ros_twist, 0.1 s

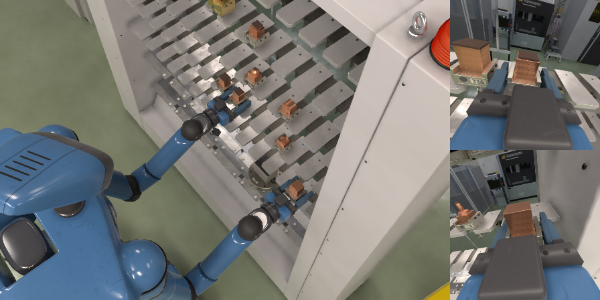R 649 -234 1125, 100 1 0, 1 -100 0, 59. L 723 170 1121, 100 0 0, 0 -100 0, 66. Base. Camera 55 -632 2596, 29 39 -87, 78 -62 -2

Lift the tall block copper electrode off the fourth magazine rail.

right_twist: {linear: {x: 0.000, y: 0.000, z: 0.000}, angular: {x: 0.00, y: 0.00, z: 0.00}}
right_gripper: {position: 0.040}
left_twist: {linear: {x: -0.175, y: 0.000, z: 0.001}, angular: {x: 0.00, y: 0.00, z: 0.00}}
left_gripper: {position: 0.066}
cmd_vel: {linear: {x: 0.000, y: 0.000}, angular: {z: 0.00}}
